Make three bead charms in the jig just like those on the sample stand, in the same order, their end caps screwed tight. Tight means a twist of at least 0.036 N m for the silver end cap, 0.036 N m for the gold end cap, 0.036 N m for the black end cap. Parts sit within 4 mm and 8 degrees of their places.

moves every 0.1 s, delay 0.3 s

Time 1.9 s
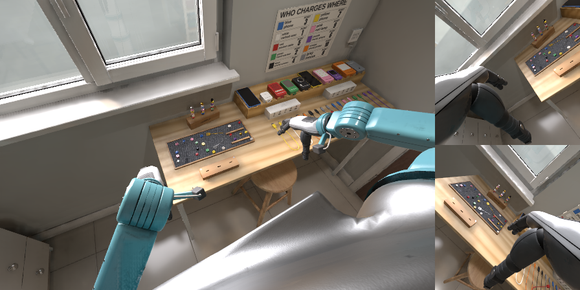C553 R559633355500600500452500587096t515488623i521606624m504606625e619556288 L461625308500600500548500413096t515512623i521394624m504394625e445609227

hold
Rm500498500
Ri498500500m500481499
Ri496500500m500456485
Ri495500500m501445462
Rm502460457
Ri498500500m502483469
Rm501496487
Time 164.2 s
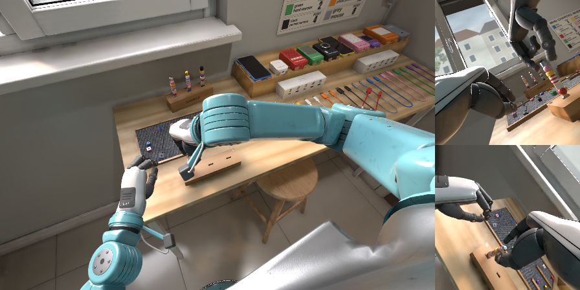C553 R484604321500600502429499570014t515527624i515567626m506543572e569578320 L460614319511559580517578440002t515462624i521445625m504444625e434609197

R500499501499467500500
R500500501499467500500
R500500500500467500500
R500500500500466500500
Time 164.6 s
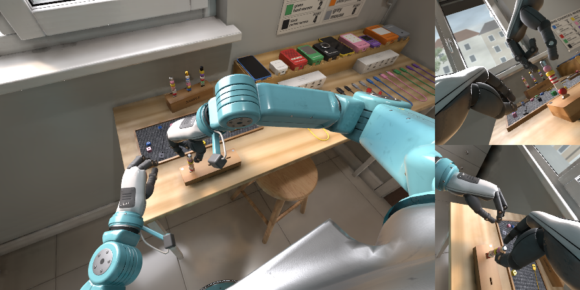C553 R484604321501600502408500539014t515527624i515567626m506543574e576572322 L460614319511559580517578440002t515462624i521445625m504444625e434609197

R500500501500466499500
R500500501500466499500
R500500500500467499500
R500500500499467500500
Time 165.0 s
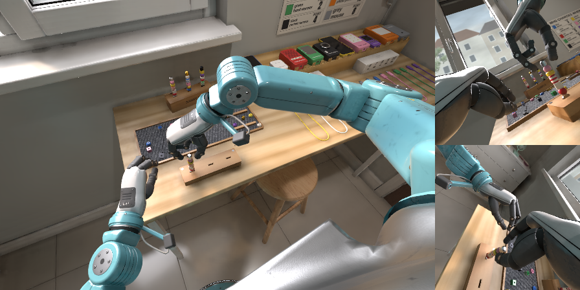C553 R484604321500600502400500492014t515527624i515567626m506543574e578567324 L460614319511559580517578440002t515462624i521445625m504444625e434609197

R500500500499466499500
R500500500500466499500
R499500499501466499500
R500501499500467499500t500501500i500498499
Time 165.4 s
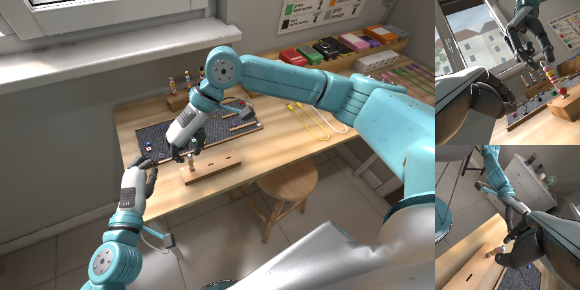C553 R484604322500600502415501447014t515527624i515567626m506543574e572566326 L460614319511559580517578440002t515462624i521445625m504444625e434609197

R500500500500467499500t500506499i501493498m500500499
R500500500500468500500t500502500i500498500m500500501
R499500500500470500500t500503500i500498500m500500501
R500500500500476499500t501509498i501492498m500500498e478492502
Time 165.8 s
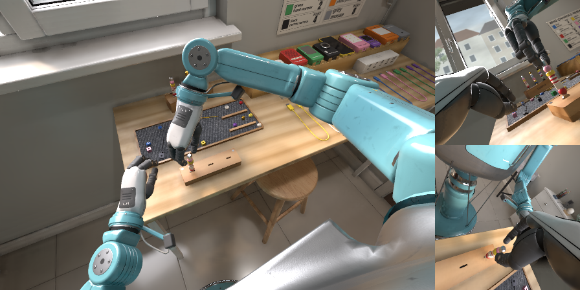C553 R484604321501600501455502411013t515527624i515566625m506543574e560565329 L460614319511559580517578440002t515462624i521445625m504444625e434609198

R500500500500483499500t500502500i500498500m500501500
R500500500501490500500t499497501i499503501m500500501
R500500500501495500500
R500500500
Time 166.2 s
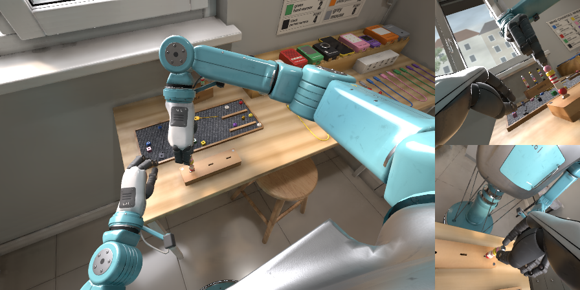C553 R484604321500600501493501400002t516534623i516559624m506543573e550563329 L460614319511559580517578440002t515462624i521445625m504444625e434609197

hold
hold
hold
Rt500504500i500497500
Rt500506500i500495500
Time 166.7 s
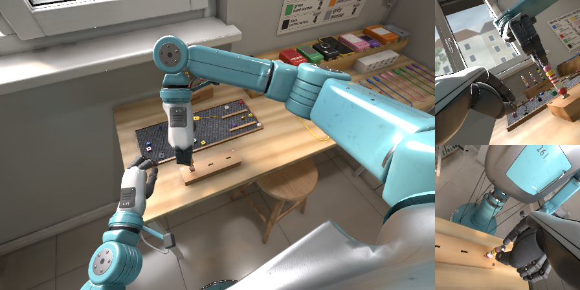C553 R484604321500600502500502400009t515529625i515564625m506543575e547562330 L460614319511559580517578440002t515462624i521445625m504444625e434609198

Rt500506500i501495500
Rt500506500i501495500
Rt500505500i501495500
Rt500505498i500495498m500500499
Rt501512495i502488495m500500497
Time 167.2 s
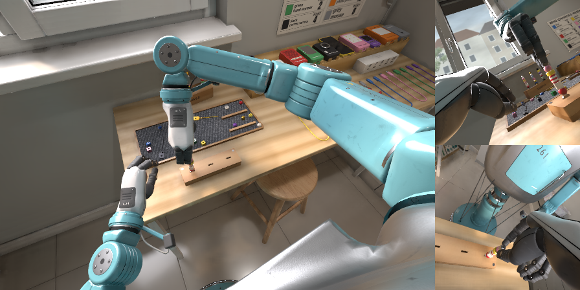C553 R484604321500600502499502400002t515535625i516560626m506543575e547562329 L460614319511559580517578440002t515462624i521445625m504444625e434609197

Rt502519492i503482492
R500500500500501500500t502519492m500500497
R500500500500504500500t502519493i503482493m500500497
R500500501500507500500t502518493m500500497
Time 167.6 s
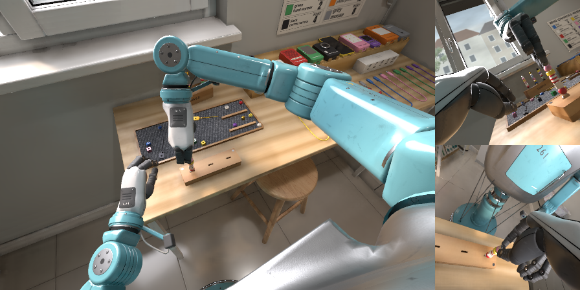C553 R484604321500600502499502400000t515536624i516558625m507543573e547562330 L460614319511559580517578440002t515462624i521445625m504444625e434609197

R500500501500512500500m500500497
R500500500500517500500m500500497
R500500500500519500500
R500499500500519500500m500500497
